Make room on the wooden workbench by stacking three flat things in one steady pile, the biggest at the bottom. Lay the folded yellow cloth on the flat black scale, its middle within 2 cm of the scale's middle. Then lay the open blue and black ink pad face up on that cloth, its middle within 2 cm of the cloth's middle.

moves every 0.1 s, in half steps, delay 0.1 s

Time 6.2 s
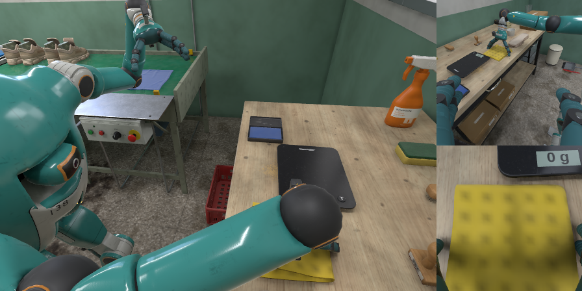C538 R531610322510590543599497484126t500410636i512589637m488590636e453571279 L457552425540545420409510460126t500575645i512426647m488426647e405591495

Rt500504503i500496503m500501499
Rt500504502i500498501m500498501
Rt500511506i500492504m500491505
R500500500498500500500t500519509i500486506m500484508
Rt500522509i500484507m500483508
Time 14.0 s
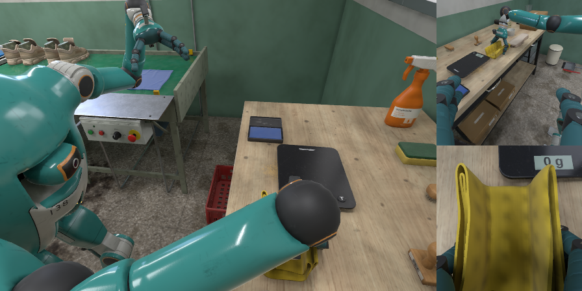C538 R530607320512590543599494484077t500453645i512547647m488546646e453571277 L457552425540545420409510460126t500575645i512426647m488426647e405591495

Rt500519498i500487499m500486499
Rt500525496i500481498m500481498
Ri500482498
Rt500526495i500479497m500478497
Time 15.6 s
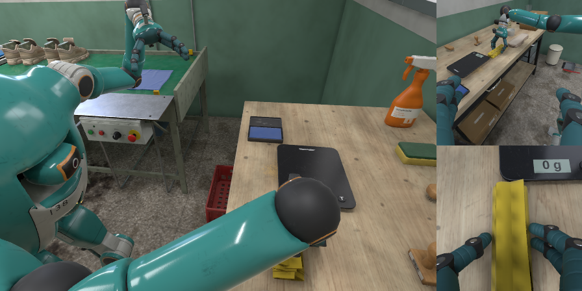C538 R530606321513589543599494484053t500466644i512535645m488538647e453571277 L457552425540545420409510460126t500575645i512426647m488426647e405591495

hold
hold
Rt500502501i500498502m500497500
Rt500505500i500493501m500493499
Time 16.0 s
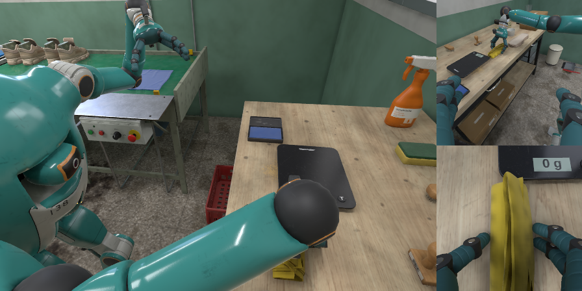C538 R530607321513589543599493484059t500464644i512540646m488540647e453572277 L457552425540545420409510460126t500575645i512426647m488426647e405591495

Rt500507500i500491500
R498506502t500507499i500490499m500493499
R498504502t500508499i500490499m500493499
R498498502t500509499i500489500m500492500
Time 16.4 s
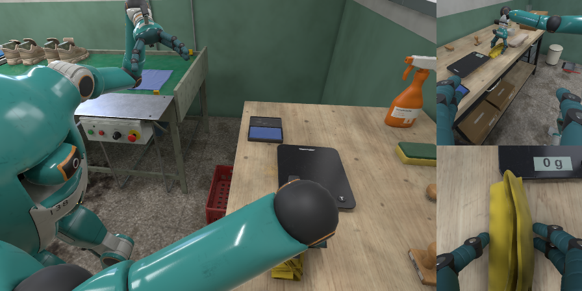C538 R530607321513589543599493484056t500465645i512539646m488539646e453571277 L457552425540545420409510460126t500575645i512426647m488426647e405591495

R500492500t500510499i500490500
R502480502t500510498i500491500m500493500
R504464506t500513497i500490499m500490498
R504448508t500513497i500489498m500488498
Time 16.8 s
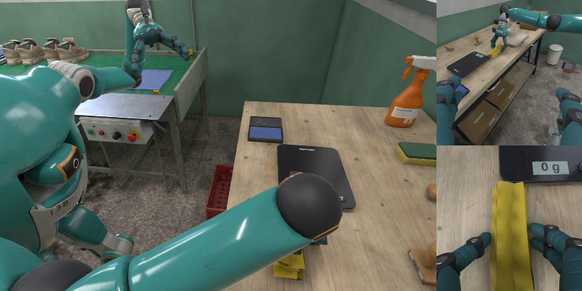C538 R531601321512590543599494484050t500468645i512535646m488536647e453568278 L457552425540545420409510460126t500575645i512426647m488426647e405591495

R506442510t500514497i500488498
R506446508t500515496i500488498m500488498
R504456506
R502476504t500517496i500487498m500486498
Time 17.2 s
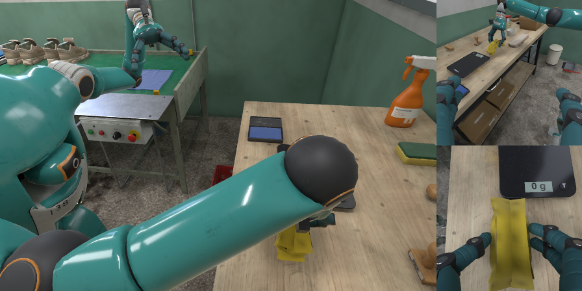C538 R532591323512590543599494484050t500468645i512534646m488536647e455560282 L457552425540545420409510460126t500575645i512426647m488426647e405591495

R500492502
Rt500518495i500485497m500485497
hold
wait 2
R506498510502508498500
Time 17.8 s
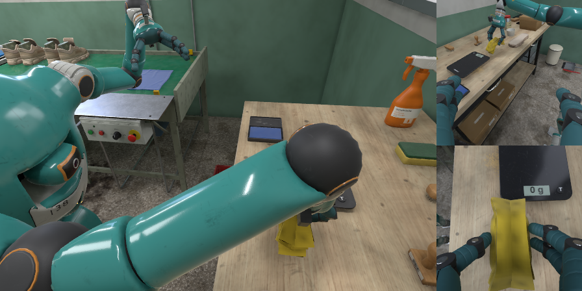C538 R532590323512590543599494484049t500469645i512534646m488536647e455559282 L457552425540545420409510460126t500575645i512426647m488426647e405591495

R514498522504518494500
R517498530506526492500
R521496536506530492500
R525496541506532492500
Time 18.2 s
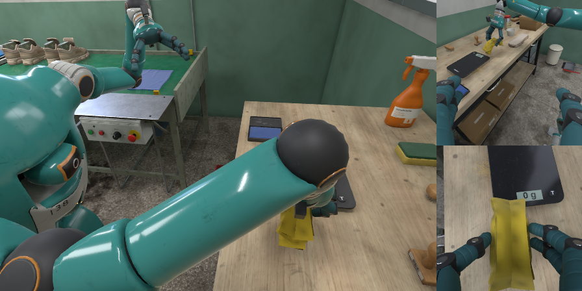C538 R536589329524587543594490467049t500469645i512534646m488536647e455562281 L457552425540545420409510460126t500575645i512426647m488426647e405591495

R527496543506532490500e502518512
R525496543508534490500
R523496545508534490500
R523494543506534490500
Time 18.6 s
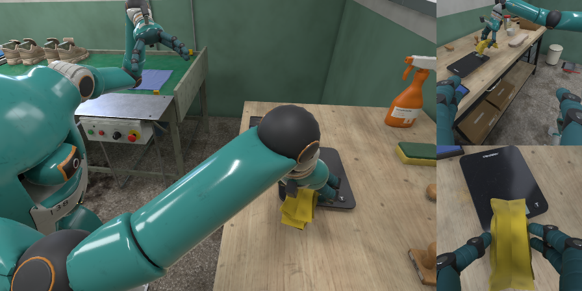C538 R541588338539583540583487446049t500469645i512534646m488536647e455565284 L457552425540545420409510460126t500575645i512426647m488426647e405591495

R525496547508534490500
R525494549508534488500
R523494547506534490500
R523492545506534490500
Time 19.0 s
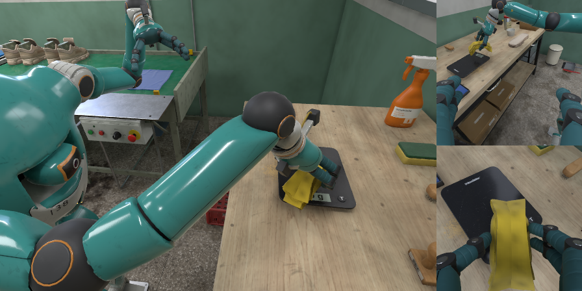C538 R547587348554578532565485426049t500469645i512534646m488536647e456565291 L457552425540545420409510460126t500575645i512426647m488426647e405591495

R523492543508534490500
R523496543508534490500
R525500545506534488500
R527508543506534488500
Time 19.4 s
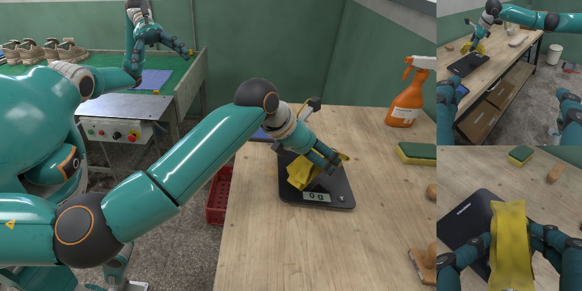C538 R552586357566572520542486411049t500469645i512534646m488536647e457564303 L457552425540545420409510460126t500575645i512426647m488426647e405591495

R527516541508532490500
R523530535506528492500
R517544528504522492500
R512552518502514496500
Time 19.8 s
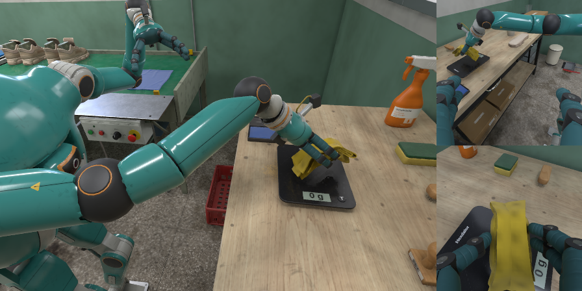C538 R558591365574566507520488403049t500469645i512534646m488536646e455564318 L457552425540545420409510460126t500575645i512426647m488426647e405591495

R506552508502506498500
R502542502
R500532500
R500516502
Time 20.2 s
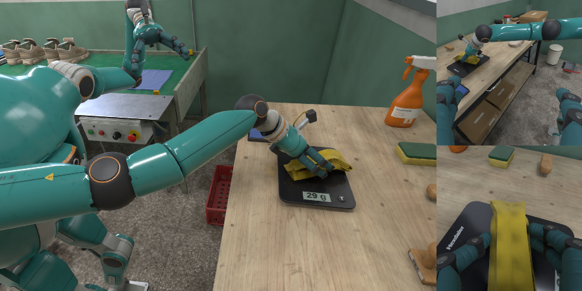C538 R559601367576565505516489402049t500469645i512534646m488536646e454568321 L457552425540545420409510460126t500575645i512426647m488426647e405591495

hold
hold
hold
R492502498
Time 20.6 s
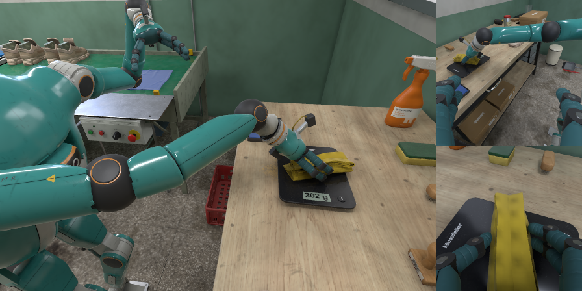C538 R559602367576565505516489402048t500469645i512534646m488535646e454568321 L457552425540545420409510460126t500575645i512426647m488426647e405591495

R484502498e507504468
R488504496e507502476
Re502500492
R498504500
